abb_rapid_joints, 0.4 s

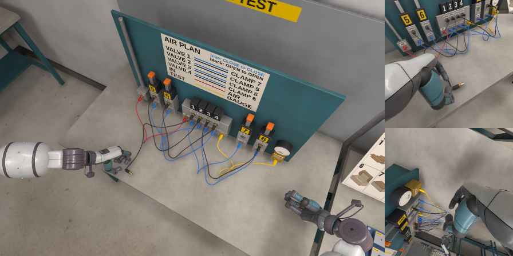R joints 92 60 -51 61 122 -87 98, 824 -478 975, 21 98 -4, 0 -4 -100, 8, tips 24 38 133, 26 78 135, 9 54 93. L joints 114 73 -102 126 53 -39 64, 632 219 832, -4 -31 -95, -98 18 -2, 8, tips 24 -38 133, 26 -79 135, 9 -54 93. Torso joints 379. Base. Camera 467 -288 1949, 40 25 -88, 48 -87 -3
T_ROB_R: MoveAbsJ [92.2,60.4,-50.6,61.2,121.7,-87.5,97.9], vmax, fine, tool0;
T_ROB_R: g_MoveTo 8.0;
T_ROB_R: Set_thumb [24.1,37.8,133.2];
T_ROB_R: Set_index [26.4,78.4,135.3];
T_ROB_R: Set_middle [8.9,54.0,92.6];
T_ROB_L: MoveAbsJ [113.5,72.5,-101.7,125.8,52.6,-39.4,64.4], vmax, fine, tool0;
T_ROB_L: g_MoveTo 7.9;
T_ROB_L: Set_thumb [23.8,-38.2,132.9];
T_ROB_L: Set_index [26.1,-79.0,135.1];
T_ROB_L: Set_middle [8.7,-54.0,93.0];
Set_torso [378.5];
Set_base [0.0,0.0,0.0];

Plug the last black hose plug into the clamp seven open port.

T_ROB_R: MoveAbsJ [92.2,60.4,-50.6,61.0,121.7,-87.6,97.8], vmax, fine, tool0;
T_ROB_R: g_MoveTo 7.8;
T_ROB_R: Set_thumb [24.1,38.0,133.2];
T_ROB_R: Set_index [26.4,78.3,135.3];
T_ROB_R: Set_middle [8.9,54.0,92.7];
T_ROB_L: MoveAbsJ [112.0,71.6,-101.0,126.4,48.3,-40.4,68.9], vmax, fine, tool0;
T_ROB_L: g_MoveTo 7.7;
T_ROB_L: Set_index [25.6,-79.5,134.9];
T_ROB_L: Set_middle [8.7,-54.2,92.5];
Set_base [0.3,0.0,0.0];
